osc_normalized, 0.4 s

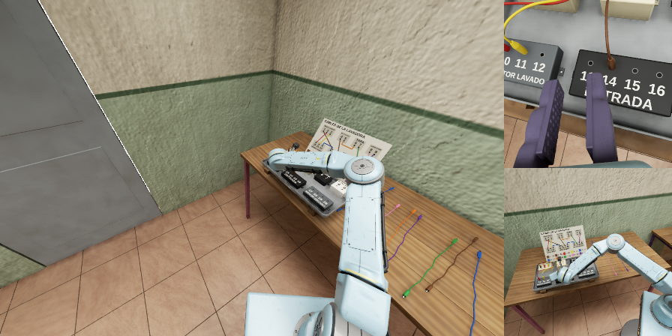R 755 28 177, 69 -42 -59, -53 -85 -1, 20. Base. Camera 25 190 742, 76 5 -64, 6 -100 0

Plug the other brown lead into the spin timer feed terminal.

[-0.443, -0.365, 0.030, 0.124, 0.165, -0.092, 0.44, 0.000, 0.000, 0.000]
